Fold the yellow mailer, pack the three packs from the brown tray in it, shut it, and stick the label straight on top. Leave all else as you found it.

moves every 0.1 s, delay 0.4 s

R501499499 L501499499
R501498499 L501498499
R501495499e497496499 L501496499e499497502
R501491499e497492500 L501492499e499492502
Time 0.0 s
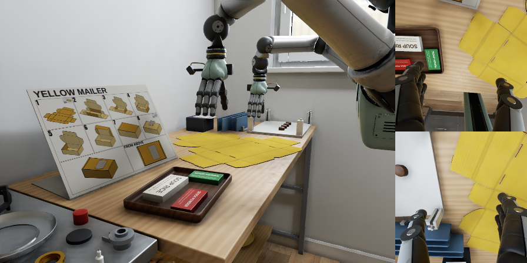C511 R573544579501600500453500412126t500425645i523574647m500574647r477574647e646464583 L515525464500600500546500589126t500576645i523426647m500426647r477426647e543450395

R501487499e497488500 L501487499e499488502
R501484499e497484500 L501483499e499485502
R501480499e497481499 L501480499e499481502
R501477499e497479499 L501478499e500479502
R501473499e498477498 L501474499e501477503
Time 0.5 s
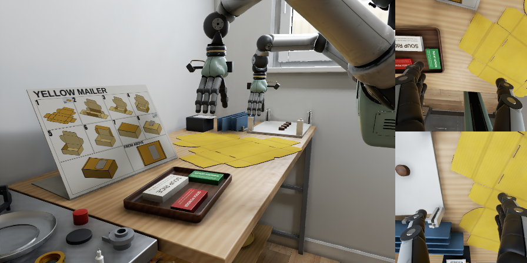C511 R573541579501600500453500412126t500425645i523574647m500574647r477574647e646461583 L515522464500600500546500589126t500576645i523426647m500426647r477426647e543446395

R501474499e497478498 L500474499e500478503
R501477499e497479499 L501477499e499480503
R500479499e497480499 L501479499e499480502
R500479499e497480499 L501480499e499480502
R500478499e497480499 L501479499e499480502
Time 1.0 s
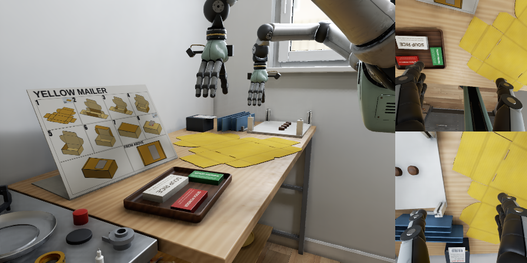C511 R573528579501600500453500412126t500425645i523574647m500574647r477574647e646449582 L515509464500600500546500589126t500576645i523426647m500426647r477426647e544434396

R501477499e497479499 L501478499e499480502
R501480499e497480500 L501479499e499481502
R501479499e497480500 L501479499e499480503
R501477499e497479499 L500478499e500479503
R501478499e498479499 L501478499e500480502
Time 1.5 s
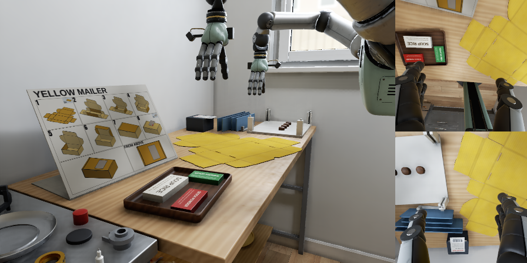C511 R573517579501600500453500412126t500425645i523574647m500574647r477574647e646438582 L515497464500600500546500589126t500576645i523426647m500426647r477426647e544423396

R501480499e497481499 L501480499e499481502
R501480499e497481500 L501481499e499481502
R501478499e497480499 L501479499e499480502
R501479499e497480499 L501479499e499480502
R501479499e497480499 L501479499e499480502
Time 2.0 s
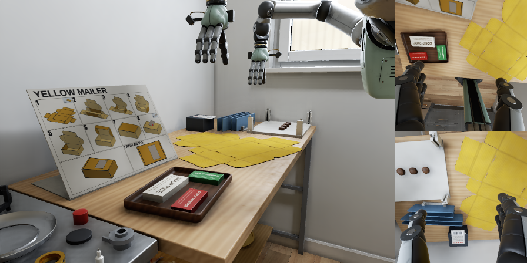C511 R573505579501600500453500412126t500425645i523574647m500574647r477574647e646426582 L515486464500600500546500589126t500576645i523426647m500426647r477426647e544412396

R501479499e497480499 L501479498e499480502
R501480499e497480499 L501480499e499481502
R501479498e497480499 L501479499e499481503
R501478498e497480499 L501479499e499480503
R501479499e497480500 L501479499e499480502
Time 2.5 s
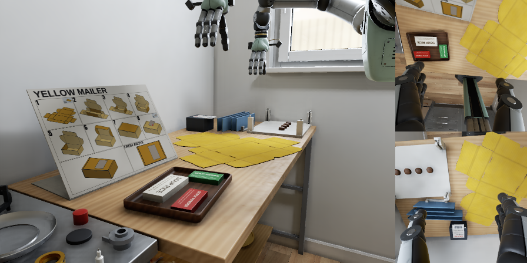C511 R573494579501600500453500412126t500425645i523574647m500574647r477574647e646415582 L515475464500600500546500589126t500576645i523426647m500426647r477426647e544401395

R501479499e497480500 L501479499e499480502
R501478499e497479499 L501478499e499480502
R501478499e497479499 L501479499e499480502
R501479499e497480499 L501479498e499480502
R501478499e497480499 L501479498e499480502
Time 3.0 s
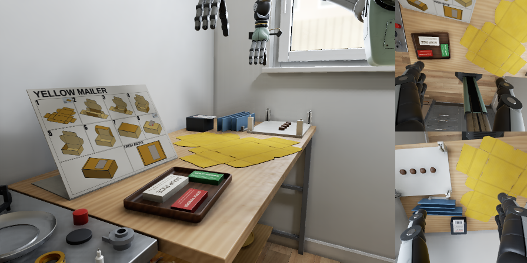C511 R573483579501600500453500412126t500425645i523574647m500574647r477574647e646404582 L515464464500600500546500589126t500576645i523426647m500426647r477426647e544389395

R501479499e497480499 L501479499e499480503
R501481498e497481500 L501481499e499481503
R501485498e496483500 L501485499e498483502
R501488499e496486500 L501489499e497487502
R501493499e497492500 L501493499e498493502
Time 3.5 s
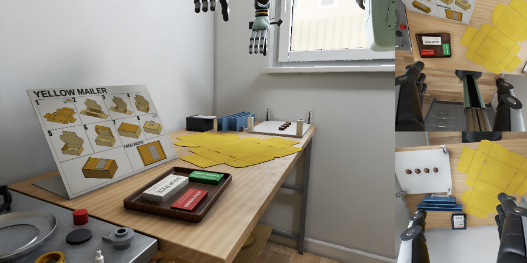C511 R573472579501600500453500412126t500425645i523574647m500574647r477574647e646393582 L515452464500600500546500589126t500576645i523426647m500426647r477426647e544378395

R501496499
R501498499
hold
hold
hold
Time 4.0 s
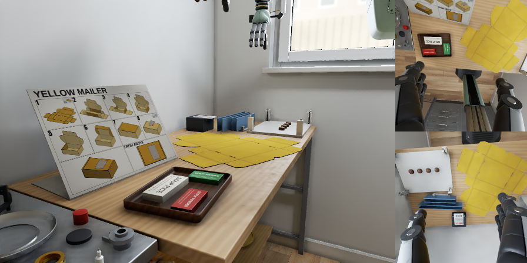C511 R573467579501600500453500412126t500425645i523574647m500574647r477574647e646387583 L515448464500600500546500589126t500576645i523426647m500426647r477426647e543372395

hold
B498497506
B495490516
B492483527
B489476537
B486471546
B483465555
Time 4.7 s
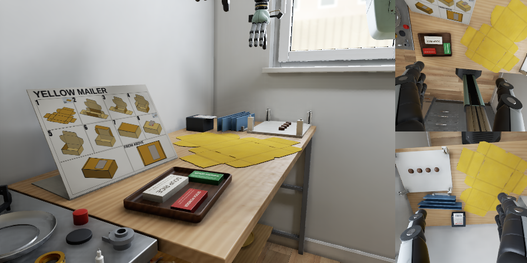C511 R571467578501600500455500411126t500425645i523574647m500574647r477574647e645387584 L515448462500600500544500590126t500576645i523426647m500426647r477426647e546372394

B481460563
B480456569
B480453573
B479450578
B478449580
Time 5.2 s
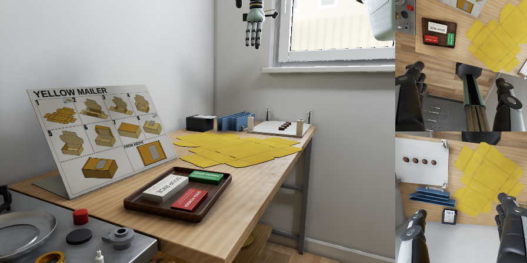C511 R563467573501600500473500404126t500425645i523574647m500574647r477574647e634387592 L530447448500600500527500596126t500576645i523426647m500426647r477426647e572372387

B478450578
B479450578
B480453574
B481457568
B482461562
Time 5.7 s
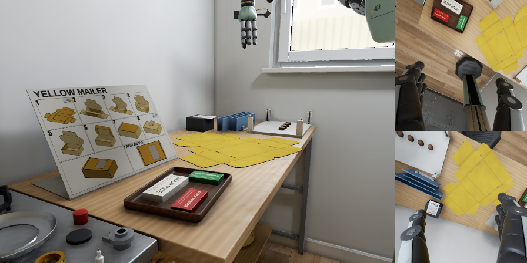C511 R552467562501600500501500400126t500425645i523574647m500574647r477574647e614387600 L556447433500600500498500600126t500576645i523426647m500426647r477426647e614372386

B484467554
B487472546
B489477536
B492484525
B496491514
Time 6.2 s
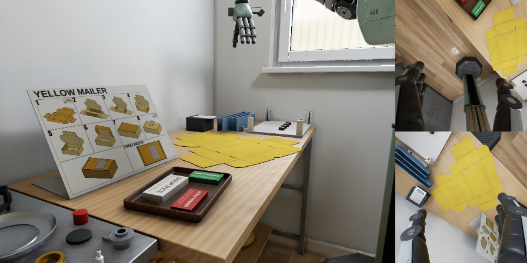C511 R545467550501600500526500404126t500425645i523574647m500574647r477574647e596387602 L581447427500600500473500596126t500576645i523426647m500426647r477426647e649372395

hold
hold
hold
hold
hold
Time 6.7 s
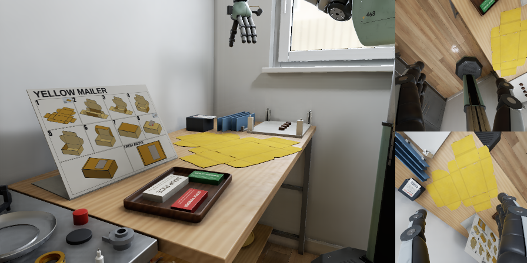C511 R544467546501600500534500406126t500425645i523574647m500574647r477574647e589387601 L590447426500600500465500594126t500576645i523426647m500426647r477426647e660372400

hold
hold
hold
hold
hold
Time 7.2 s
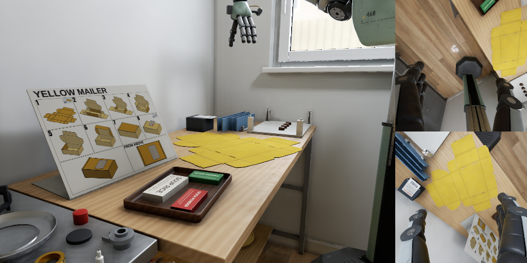C511 R544467545501600500534500406126t500425645i523574647m500574647r477574647e590387602 L590447425500600500465500594126t500576645i523426647m500426647r477426647e660372400

Lt500501500i500499500m500499500r500499500
Lt500507496i500493497m500493497r500493497
Lt500516490i500483491m500483491r500483491
Lt500522484i500480488m500480488r500480488
Lt500521483i500481487m500481487r500481487
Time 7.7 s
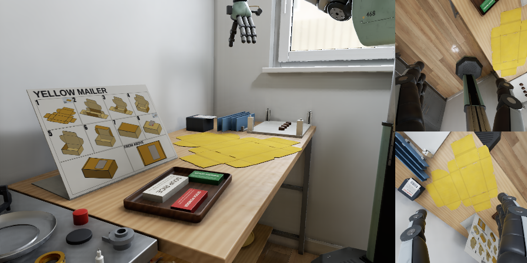C511 R543467545501600500534500406126t500425645i523574647m500574647r477574647e590387602 L589447425500600500465500594126t500576645i523426646m500426646r477426646e660372400

Li500486489m500486489r500486489
hold
hold
hold
R490519507492515495500e498511508 L495518516501490498500e486499512
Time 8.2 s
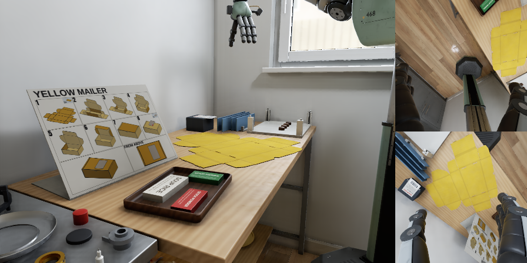C511 R544467545501600500534500406126t500425645i523574647m500574647r477574647e590387602 L589447425500600500465500594126t500598629i523402633m500402633r477402633e660372400

R477539514484530490500e496528519 L487538531501481496500e474498523
R469548520480535489500e494543526 L482546539501478496500e467506523
R469548521480535489500e497548527 L481545540502478496500e465519515
R472548520480535489500 L484546538503477496500
R474546517480535489500 L486544535504477497500
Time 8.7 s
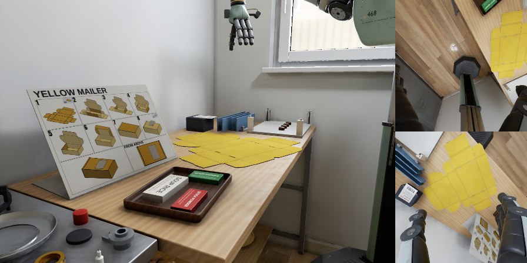C511 R539475547507599488512487402126t500425645i523574647m500574647r477574647e589392606 L587456431503600501452500588126t500602625i523398629m500398629r477398629e654371405

R476545515480536489500 L488544533504478498500
R476546516480536490500 L488545534504478498500
R475546517481535490500 L486544535504478498500
R474549518480536489500 L485546537505477498500
R474547517480536490500 L485544536505478498500
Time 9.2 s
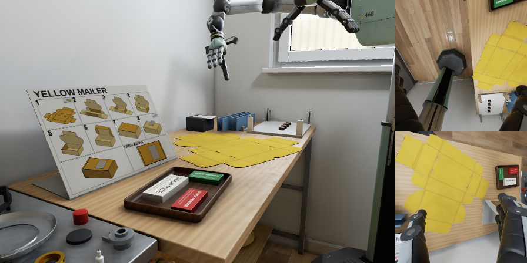C511 R523501557506585448446459427126t500425645i523574647m500574647r477574647e590417619 L577481453509599509420502560126t500602625i523398629m500398629r477398629e636386411

R475546517481536490500 L486544534505478499500
R477543514481534490500 L487542532504478500500
R478544513481534490500 L488542532505478500500
R476545514481536490500 L487544534505478501500
R476546515481536490500 L486545535505478501500
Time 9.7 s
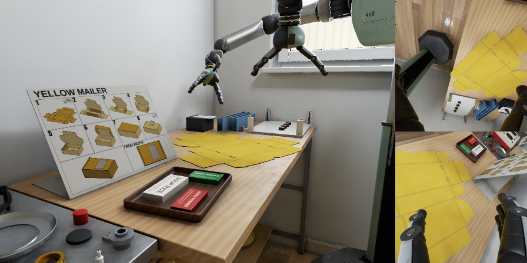C511 R508527565479564426409460491126t500425645i523574647m500574647r477574647e595441624 L569506473508598521402503522126t500602625i523398629m500398629r477398629e623408418

R485532511486525493500 L486545536505478501500
R496513505 L486545536505478502500
R500500500499503500500 L486544535505478503500
L487545536505477503500
R502498499 L486545536505477503500
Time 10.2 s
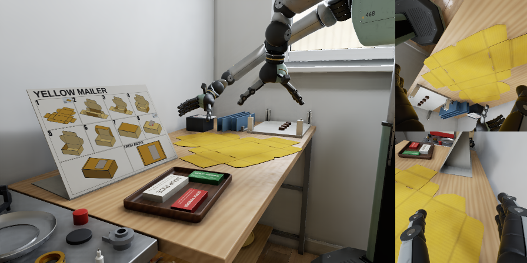C511 R496549572447548430417484553126t500425645i523574647m500574647r477574647e599466617 L560530492498595531402504480126t500602625i523398629m500398629r477398629e617432427

L486545536504478503500
L488542531503481503500
L490537523502487503500
L493534514501493503500
L496529507
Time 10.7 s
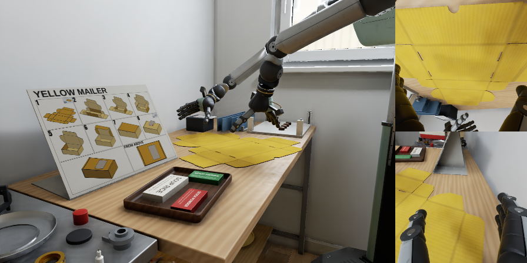C511 R495549573445547431418485555126t500425645i523574647m500574647r477574647e600466617 L552555513481592534419506441126t500602625i523398629m500398629r477398629e617455445

L498517502
L500505501500500501500
hold
hold
hold
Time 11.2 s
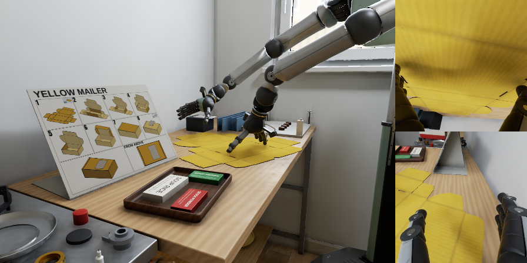C511 R495549573445547431418485555126t500425645i523574647m500574647r477574647e600466617 L548572521475591534427505432126t500602625i523398629m500398629r477398629e622467464

hold
L503498499
R503497499 L504497498
hold
hold
R502498500
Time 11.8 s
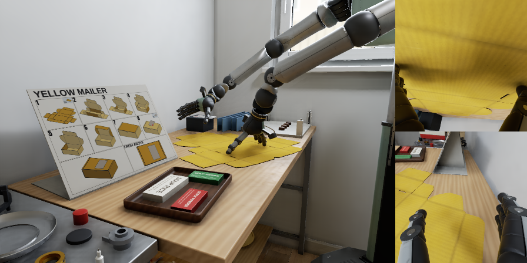C511 R495549573445547431418485555126t500425645i523574647m500574647r477574647e600467616 L548573521475591534427505432126t500602625i523398628m500398629r477398629e622467464

hold
L503499500
L503503499
L502507499
L502506499
L503505499
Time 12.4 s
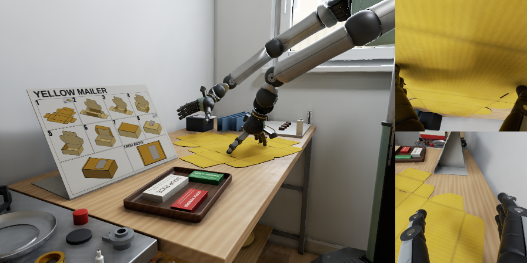C511 R496549573445547431418485555126t500425645i523574647m500574647r477574647e600466617 L548572521474591533427505432126t500602625i523398629m500398629r477398629e622467463

hold
L504505498
L507506496500497501500
L510506493500494501500i500502502
L514506490499492501500
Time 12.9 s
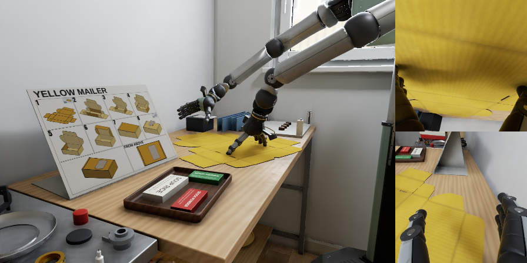C511 R496549573445547431418485555126t500425645i523574647m500574647r477574647e600466617 L548573521475591534427506432126t500603625i523396628m500398629r477398629e623468467

L516506488499490501500
L518506487500489501500i500504504
L519507486500489501500i500506505
L519507485499489500500
L519507484499488500500t500499501i500508506
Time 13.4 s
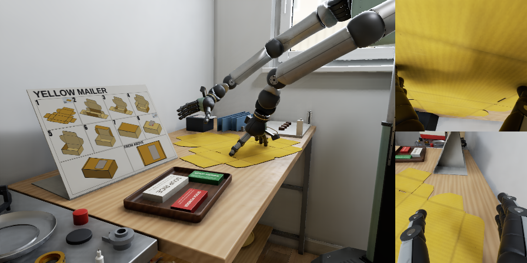C511 R496549573445547431418485555126t500425645i523574647m500574647r477574647e600466617 L550574518472591532433505426126t500603624i523395626m500398629r477398629e623469455

L519508483499487500500i500508506
L520508483499488500500i500508506
L520509482499489501500
L519509483499489501500i500508505
L518508484498489500500
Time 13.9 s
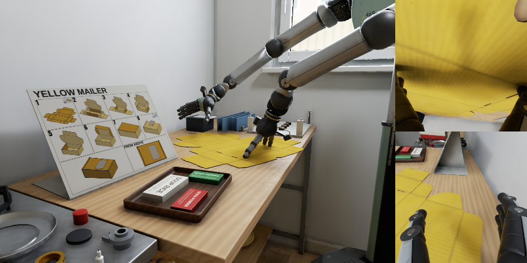C511 R496549573445547431418485555126t500425645i523574647m500574647r477574647e600466617 L558573513466590525451506413126t500603624i523396627m500398629r477398629e626472442

L516508486498490500500t500498502
L514509487498492501500
L512509488498493501500
L507508492
L503508496t500497502
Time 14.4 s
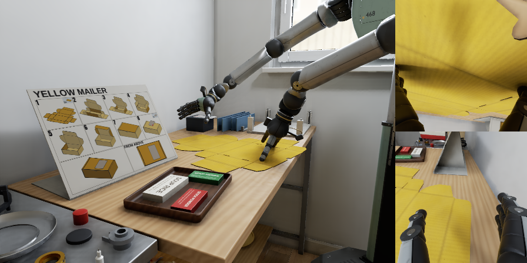C511 R496549573445547431418485555126t500425645i523574647m500574647r477574647e600466617 L565573506462591518470507405126t500603624i523398629m500398629r477398629e630475433

L502508497i500505503
L502508497
hold
Lt500497502i500504503
R501499499 L500507497
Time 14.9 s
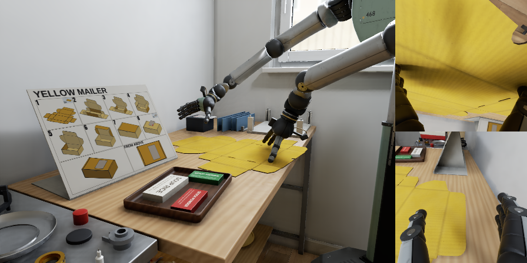C511 R496549573445547431418485555126t500425645i523574647m500574647r477574647e600466617 L567573504461591516478507403126t500603624i523399629m500398629r477398629e632477432

L491499498498498502500
L480491499499495503500
L468490499500492505500
L463491498500491506500t500501500i500500501
L462492497500491506500t500502499i500497498
L462492496500491506500i500496497
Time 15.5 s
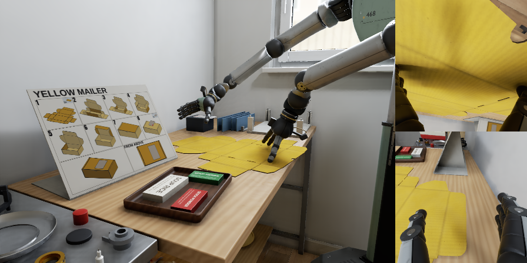C511 R496549572445547431418485555126t500425645i523574647m500574647r477574647e600466617 L564572504460590514479506402126t500601626i523399630m500398629r477398629e631476434

L462493495501491506500
L464495496501491506500
L473503501
L486511506
L496508504500500501500
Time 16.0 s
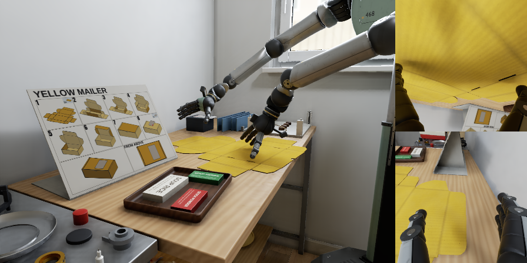C511 R496549573445547431418485555126t500425645i523574647m500574647r477574647e600466617 L543568502450586507495505400126t500602625i523399630m500398629r477398629e627474445

hold
L502499498
hold
hold
L502499500
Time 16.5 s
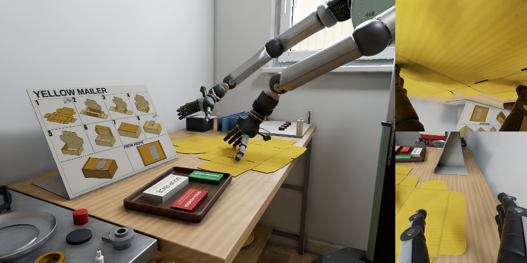C511 R496549573445547431418485555126t500425645i523574647m500574647r477574647e600466617 L532571504446584504502506400126t500602625i523398629m500398629r477398629e626474458

L502503500
L502506500
L503506499
L503505500
L503505500
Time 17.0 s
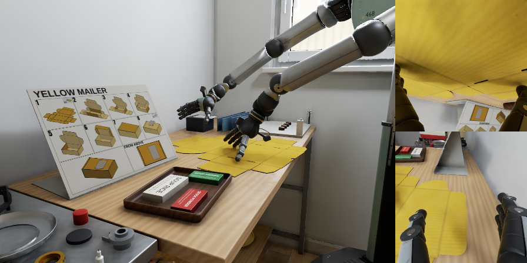C511 R496549573445547431418485555126t500425645i523574647m500574647r477574647e600466617 L532572503446584504502506400126t500602625i523398629m500398629r477398629e627475459

L505506499499499500500i500502502
L511506495499498500500
L518507491498496500500i500503502
L524507487499495500500
L527507484499494500500i500505504
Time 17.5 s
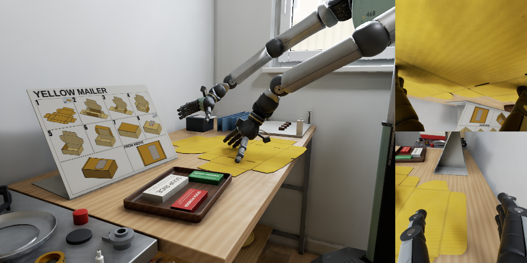C511 R496549573445547431418485555126t500425645i523574647m500574647r477574647e600466617 L532573504446584505502507400126t500603624i523396627m500398629r477398629e627475460

L526507482499492500500
L524508482499491500500t500499501i500505504
L520508483499490500500
L517508484499490499500i500506504
L514508486499491499500t500498501i500507505
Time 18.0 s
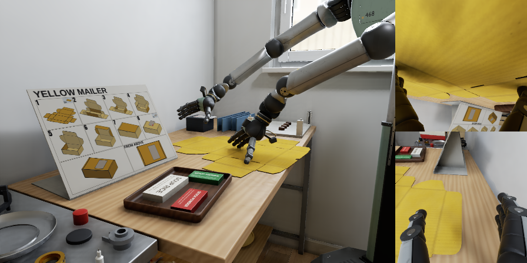C511 R496549573445547431418485555126t500425645i523574647m500574647r477574647e600466617 L540573499445584500510507401126t500603624i523396627m500398629r477398629e630479446

L511508488499492500500
L506509491i500507505
L501509494499497500500t500499501i500507505
L500509495
Li500508505
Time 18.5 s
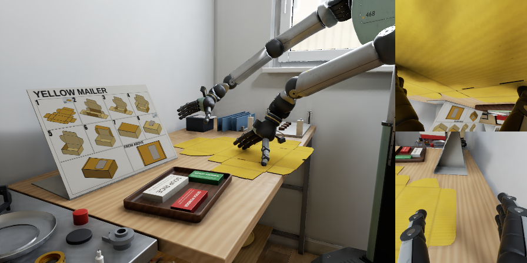C511 R496549573445547431418485555126t500425645i523574647m500574647r477574647e600466617 L547573493446584491527507404126t500603625i523396627m500398629r477398629e633482441

Li500508505
hold
R501500500501500500500 Lt500497502i500506504m500502501r500502501
R502504504508499496500 L505509491t500494506i500507505m500506504r500506504
R504508510515498492500e487478501 L509509489t500491508i500511506m500509505r500509505
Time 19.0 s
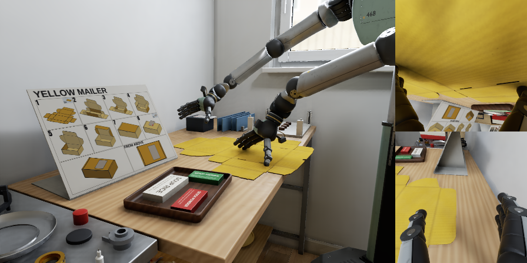C511 R496549573445547431418485555126t500425645i523574647m500574647r477574647e600466617 L548573493447584491528508404126t500603624i523397628m500398629r477398629e633482442

R505508513518497490500e485476498 L512509487t500488511i500514509m500511507r500511507
R506508513519497490500e484481494 L514510487t500487511m500512508r500512508
R506509512519497490500e483485489 L512511489t500486511i500513509m500512508r500512508
R505508511517497490500 L508510492t500485511m500511507r500511507
R503505507511498493500 L506502494t500483511m500511507r500511507
L507493495501501500500t500483511m500504502r500504502
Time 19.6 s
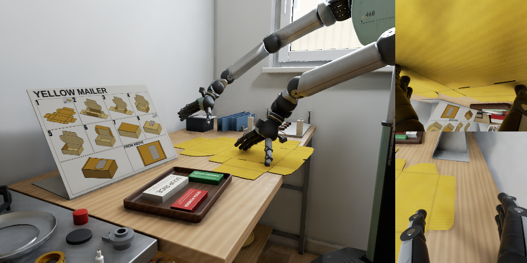C511 R497553578454567442414484549126t500425645i523574647m500574647r477574647e595457617 L549572491447584490530507405126t500599629i523400630m500409635r477409635e634482439

L523490494501508502500t500484510m500505503r500504503
L541489492501516503500t500492505i500509506m500504502r500504502
R504503500 L551489490501520502500t500495503i500507504
R504510501 L553489490501521502500t500497501i500509505e515480449
R503514501 L552490491501521502500t500497501e514477455
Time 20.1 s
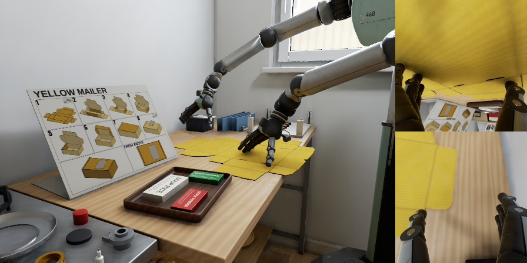C511 R499557582464582455411485543126t500425645i523574647m500574647r477574647e590454613 L553569489447584489528505404126t500584640i523408636m500422644r477423644e637482431

R502515501 L551490491500521501500i500506503e516477459
R502515501 L550490491500521501500i500504502e517477463
R503513501 L548491491501520501500i500504502e518479467
R503507501 L530494494501512501500i500503502e512488481
Li500503502
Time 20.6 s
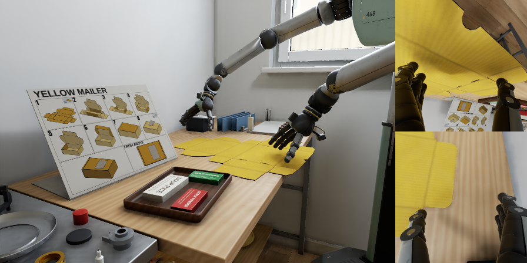C511 R500562583464582455411485543126t500425645i523574647m500574647r477574647e590458610 L579564485443582511490506401126t500576645i523420643m500426646r477426646e646472404

L502500500t500496501i500501500m500503501r500503501
Lt500501500i500502501m500500501r500500501
Lt500501500m500499500r500499500
L501499499m500499500
R503499497
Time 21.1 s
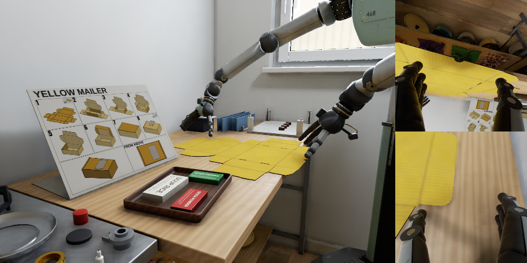C511 R500566584464582455411484543126t500425645i523574647m500574647r477574647e590461607 L595561482446581524468506405126t500575645i523425646m500426646r477426646e651467395

R504502495
R504503496
hold
R502500499
R502500499
